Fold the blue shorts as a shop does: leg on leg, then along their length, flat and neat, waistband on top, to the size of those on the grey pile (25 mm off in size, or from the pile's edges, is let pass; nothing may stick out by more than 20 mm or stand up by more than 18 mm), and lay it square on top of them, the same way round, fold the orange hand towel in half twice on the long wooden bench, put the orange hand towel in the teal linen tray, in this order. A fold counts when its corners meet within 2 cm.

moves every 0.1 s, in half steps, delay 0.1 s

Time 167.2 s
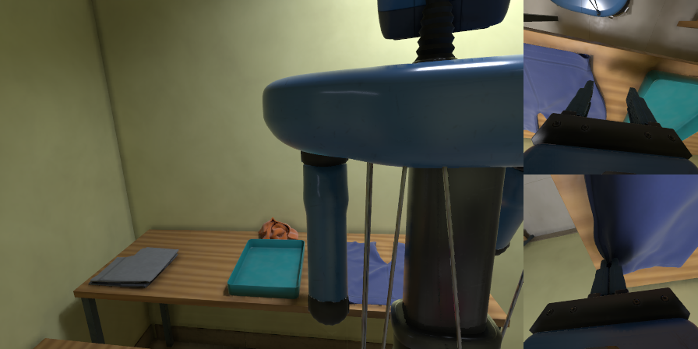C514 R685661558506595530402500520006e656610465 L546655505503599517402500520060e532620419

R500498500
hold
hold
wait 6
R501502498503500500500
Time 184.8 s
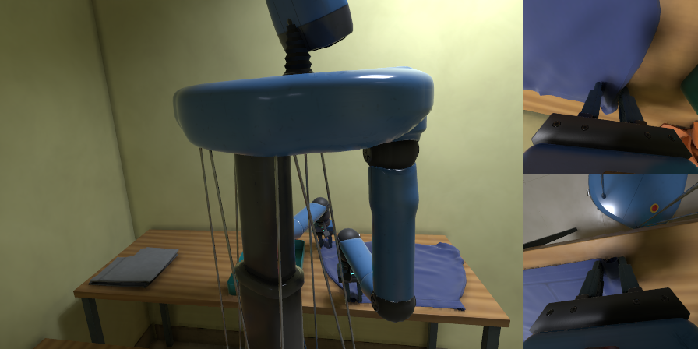C514 R570679500508600499402509519030e571622421 L565678600514596523403509522032e508621524

L502502501500500500490
R500502500500500500492 L500502500500500500490
L498502499500500500503
hold
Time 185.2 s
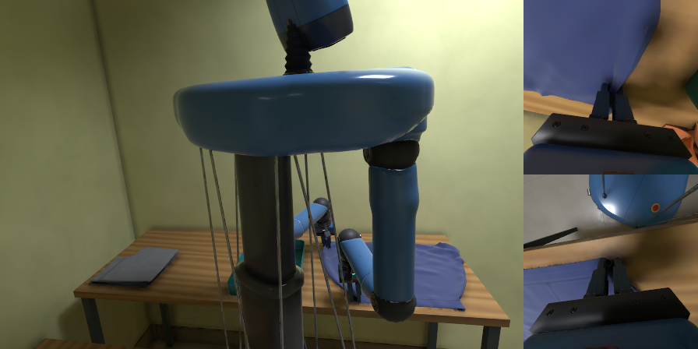C514 R571679500509600499402509520014e571622421 L566678600514596523403509522012e508621525

hold
hold
R500504500499500502500
R500504500499500502505
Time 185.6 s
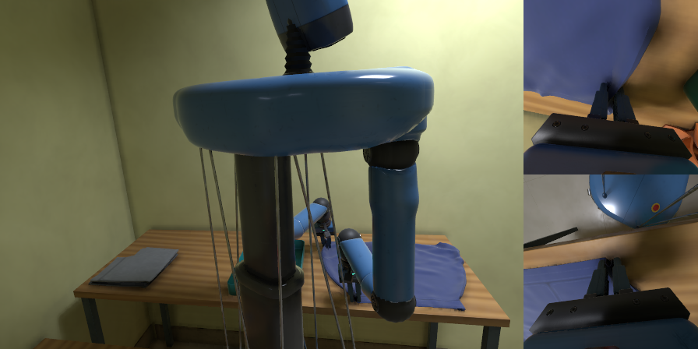C514 R571679500509600499402509519014e571622421 L566679600514596523403509522015e508621524

hold
hold
R501502498500500500491 L503500500500500500492
R504502498500500500491 L506502499500500500492
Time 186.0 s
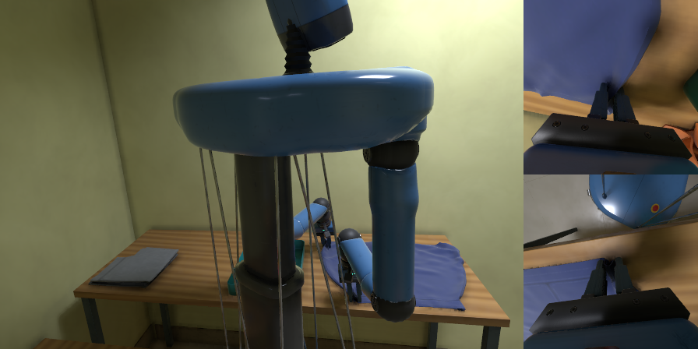C514 R571679500509600498402509519019e571622421 L566679600514596523403509522016e508621524

R506504499500500500491 L506502499500500500492
hold
R501502498499502502492 L502504501
R500504500499500502494
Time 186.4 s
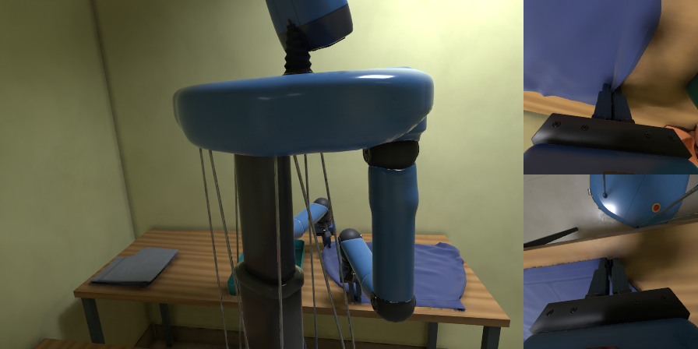C514 R572679500509600499402509519011e571622421 L567678600514596523403509522007e508621524

R500504500
hold
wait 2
R498502499 L502496501502500501500
R500498500500502500500 L502488501
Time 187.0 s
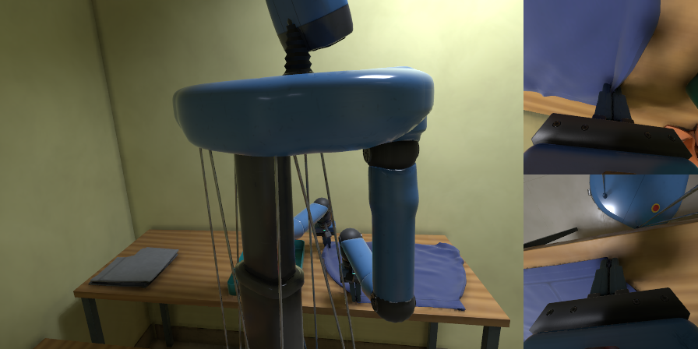C514 R572679500508600499402509519007e571622421 L567679600514596523403509522007e508620525

R500492500 L503472502
R501484498502500501500 L504456501503500500500
R502480497504500501500 L508446499506500499500
R504478498 L512442497
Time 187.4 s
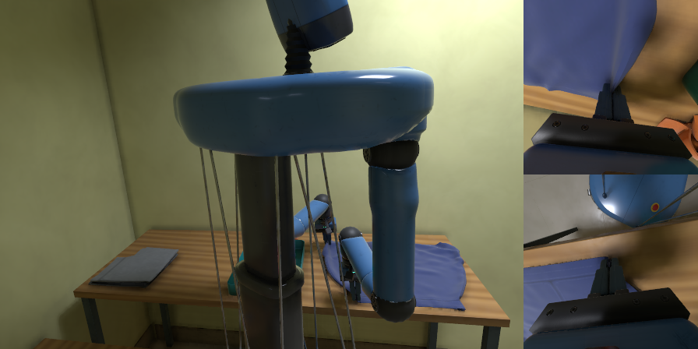C514 R572677500508600499402508520006e571622421 L567673600514596525403508522006e509621524

R504476498503500500500 L517440495503502500500
R504474501504500501500 L521442496506502499500
R506476499504500501500 L522444497506500499500
R506478499504500501500 L525444497506498502500
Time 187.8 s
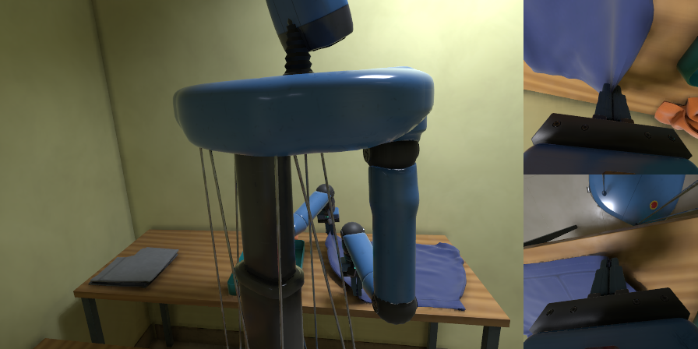C514 R573672500508600502402507520006e571622419 L571660599514595528403508523006e510620525

R507478498504500501500 L528446494506498502500
R507478498506500502500 L530448491508498503500
R506480499505500504500 L533452490508498503500
R506480499503500502500 L536454490506498502500
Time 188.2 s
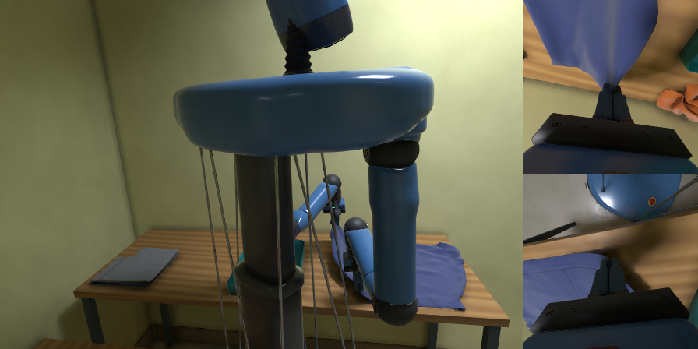C514 R574667500507600506402505520006e570622417 L577648598512594533403505522006e515619527

R508482499504500501500 L540454491507500501500
R508484499506500502500 L543456491509500502500
R508484499505500504500 L543460491508498503500
R508482499503500502500 L546464490506498502500
